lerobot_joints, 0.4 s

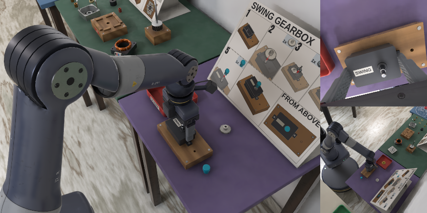R joints -29 37 83 0 60 18, 471 232 879, 0 0 -100, 20 -98 0, 81. Torso joints 430. Camera 296 -266 1564, 15 65 -75, 95 -30 -7
{"j1.pos": -29.4, "j2.pos": 36.7, "j3.pos": 82.8, "j4.pos": 0.0, "j5.pos": 60.4, "j6.pos": 17.8, "grip.pos": 74, "t1.pos": 429.8}

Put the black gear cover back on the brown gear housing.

{"j1.pos": -29.5, "j2.pos": 36.7, "j3.pos": 82.8, "j4.pos": 0.0, "j5.pos": 60.5, "j6.pos": 17.9, "grip.pos": 86, "t1.pos": 430.1}
